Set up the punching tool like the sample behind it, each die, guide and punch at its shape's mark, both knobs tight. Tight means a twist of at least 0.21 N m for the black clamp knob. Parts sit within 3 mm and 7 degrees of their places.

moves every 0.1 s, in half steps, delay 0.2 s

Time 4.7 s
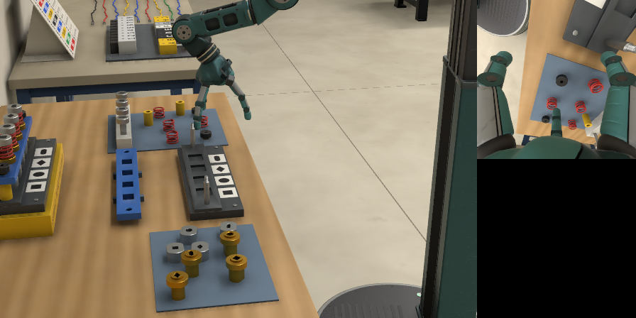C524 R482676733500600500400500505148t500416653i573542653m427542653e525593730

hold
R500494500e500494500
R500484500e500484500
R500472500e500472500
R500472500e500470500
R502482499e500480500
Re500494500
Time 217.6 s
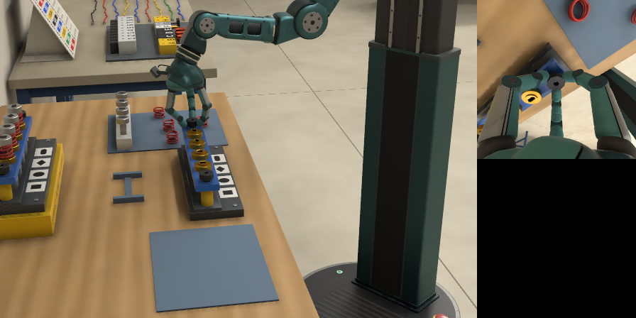C524 R468671710509599508578488561030t500476652i519511652m480512653e540612733

R502500499499384498500i502501499
R500500500499384498500t500500499i503501500m498501500
R500500500500384500500t500500499
R501500502500384500500t500499500i502501500
R501498502499384498500t500499501
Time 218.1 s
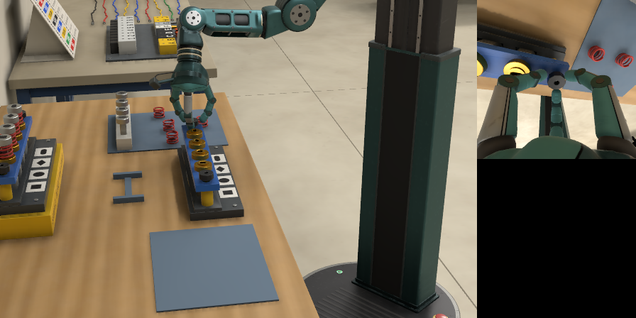C524 R468671709498599513489487599036t500474652i522513652m477513653e531605733

R501498502499384498500
R500498500500386500500
R500500500500386500500i501500501
R500500500502384499500
R500500500502384499500
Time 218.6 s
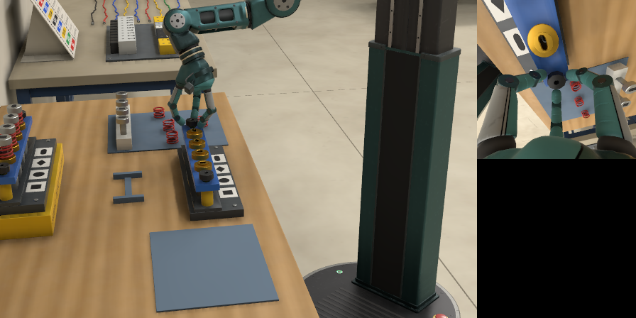C524 R468671710488599505410487542038t500473653i523514652m476514653e521595729

R500498500500384500500
R500498500500384500500
R501500502500384500500
R500500500501384502500
R500500500501384502500
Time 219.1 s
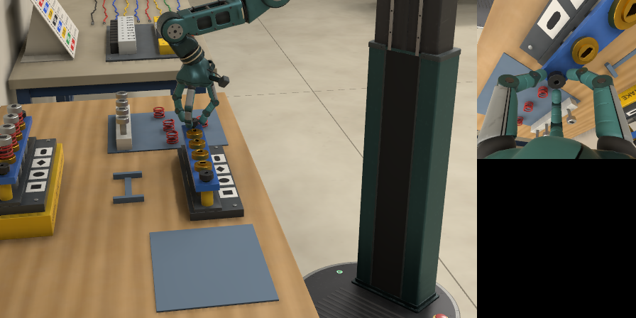C524 R468671710489599493412487454039t500473653i524514653m476514653e519591724

R499500498501386502500
R499500498502386499500
R499500498502384499500
R500500500501384502500
R500502500500384503500
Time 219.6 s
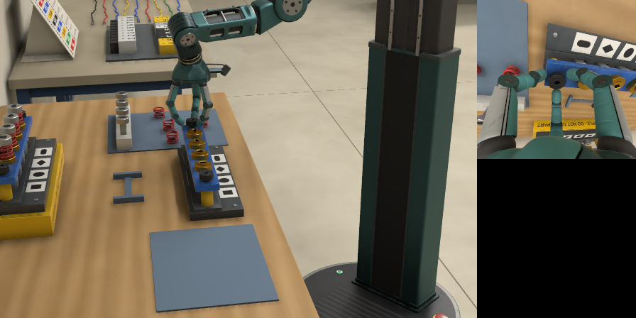C524 R468670710501599487503487401039t500473653i524514653m476514653e530602723

R502500499498386501500
R500500500500384500500
R500502500500386500500
R499502498500388500500
R499500498498404501500
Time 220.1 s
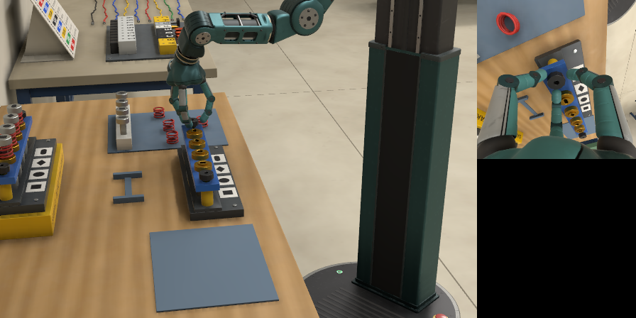C524 R468670710512599494586487451039t500473653i524514653m476514653e539610727

R500500500500424503500
R501500502500456503500
R501502502500482500500
hold
hold
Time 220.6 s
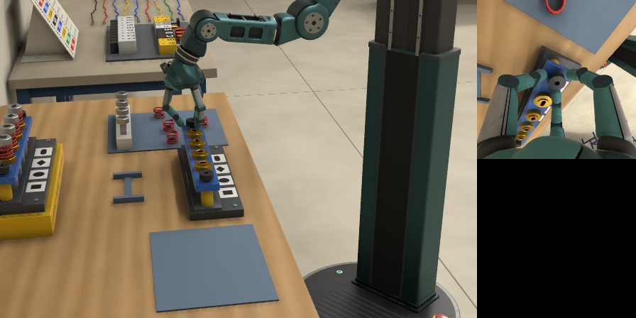C524 R468671709512599502598488513038t500473653i524514653m476514653e541613730

R500500500t500503500i497498500m503498500
R500500500500502500500t500505500i495497500m505497500
R500500500500504500500t500505500i495497500
R500500500500514500500t500505500i495497500m505497500
R501500502500550500500t500501500i495497500m501500500
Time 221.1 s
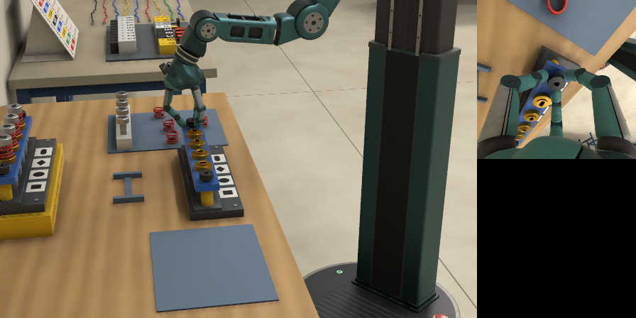C524 R468671710512599502598487512030t500477653i520512653m480512653e541612730

R501500502500590500500t500504498i494496497m507496497
R501500502500612500500t500512495i486492492m515491492
R500500500500616500500t500519491i480488487m523487486
R500498500500614500500t500519490i480488487m524486485
R500498500500616500500t500519491m523486486
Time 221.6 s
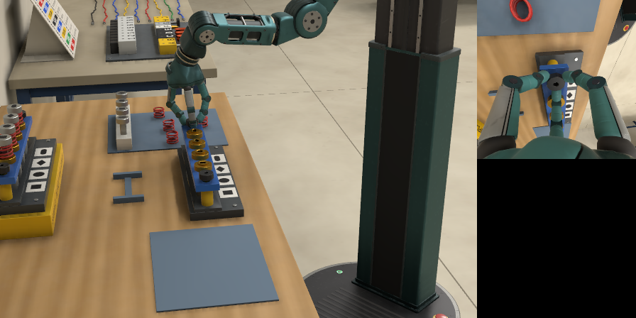C524 R468671710511599493582487444025t500478652i517510652m481511652e538610727

R500498500500616500500t500518491m523486486
R500496500502616499500m523486486
R498496501502616499500m523486486
R498498501499616498500
R498496501499616498500
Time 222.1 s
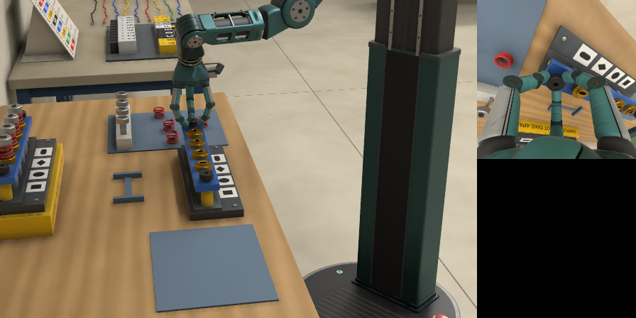C524 R468671709501599488506487401025t500479652i516509652m481511652e531603723

R498496501499616498500
R498496501499616498500m523485486
R498496501497616500500m522485486
R501496502497616500500m522485486
R501496502497616500500m522485486
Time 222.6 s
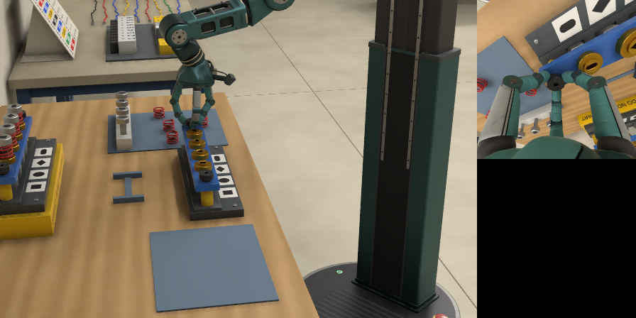C524 R468671709489599494414487451025t500479652i517510652m481511652e519591723

R498498501497618500500i480489488m522485486
R498498501497618500500m522485486
R501496502498616501500m522485486
R501498502498616501500m522485486
R500498503497618500500m522485486
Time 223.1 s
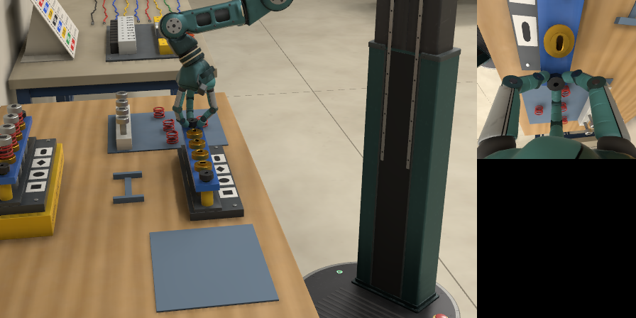C524 R468671709488599507413487547025t500479652i517510652m481511652e522596729

R501496502497618500500m522484486
R501496502498616501500m522484486
R501498502498616504500m521484486
R501498502498616504500m521484486
R501496502500616503500m521484486
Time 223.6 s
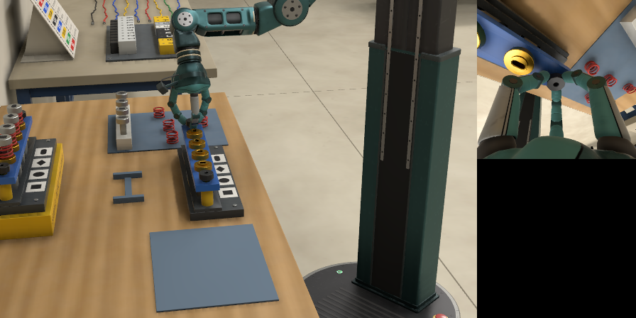C524 R468671709499599514485486598025t500478652i517510652m482511652e529604732

R500498500498616501500m521484486
R500498500498614501500i481489489m521484486
R500496500500598503500m521484486
R500496500500576503500m521483486
R499496498500544503500m521483486
